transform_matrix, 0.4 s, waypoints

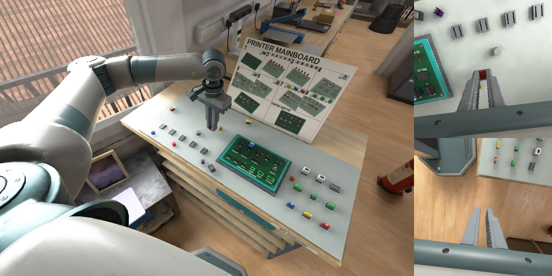R 343 -339 1088, 0 0 -100, 99 -16 0, 13. L 574 237 893, 1 0 -100, 24 97 0, 15. Base. Camera 123 34 1425, 56 28 -78, 45 -90 0
right matrix: 0.157 0.988 -0.004 0.343 0.988 -0.157 -0.003 -0.339 -0.003 -0.004 -1.000 1.088; gripper: 0.013
left matrix: -0.970 0.245 0.006 0.574 0.245 0.970 -0.003 0.237 -0.007 -0.002 -1.000 0.893; gripper: 0.015
base: 0.000 0.000 0.000

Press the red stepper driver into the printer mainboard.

right matrix: 0.157 0.988 -0.004 0.343 0.988 -0.157 -0.003 -0.340 -0.003 -0.003 -1.000 1.088
left matrix: -0.983 0.182 0.003 0.567 0.182 0.983 -0.002 0.126 -0.003 -0.002 -1.000 0.917; gripper: 0.000
